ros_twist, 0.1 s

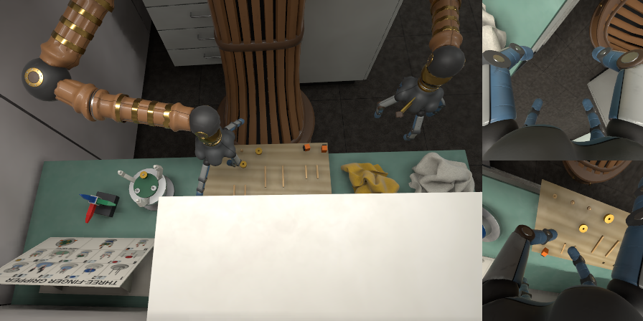R 498 -125 131, 0 0 -100, 46 89 -1, 37, tips 0 -28 179, 145 0 158, 0 29 179, -146 0 157. L 341 500 109, 0 0 -100, -1 -100 0, 150, tips 0 85 179, 85 0 179, 0 -84 179, -84 0 179. Base. Camera 861 50 1125, -33 -10 -94, -1 99 -10

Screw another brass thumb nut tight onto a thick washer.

right_twist: {linear: {x: -0.037, y: 0.174, z: -0.150}, angular: {x: 0.00, y: 0.03, z: 1.02}}
right_gripper: {position: 0.038}
right_thumb: {thumb_x: 0.000, thumb_y: 0.000, thumb_z: 0.000}
right_index: {index_x: 0.000, index_y: 0.000, index_z: 0.000}
right_middle: {middle_x: 0.000, middle_y: 0.000, middle_z: 0.000}
right_ring: {ring_x: 0.000, ring_y: 0.000, ring_z: 0.000}
left_twist: {linear: {x: 0.000, y: 0.000, z: 0.000}, angular: {x: 0.00, y: 0.00, z: 0.00}}
left_gripper: {position: 0.150}
left_thumb: {thumb_x: 0.000, thumb_y: 0.000, thumb_z: 0.000}
left_index: {index_x: 0.000, index_y: 0.000, index_z: 0.000}
left_middle: {middle_x: 0.000, middle_y: 0.000, middle_z: 0.000}
left_ring: {ring_x: 0.000, ring_y: 0.000, ring_z: 0.000}
cmd_vel: {linear: {x: 0.000, y: 0.000}, angular: {z: 0.00}}
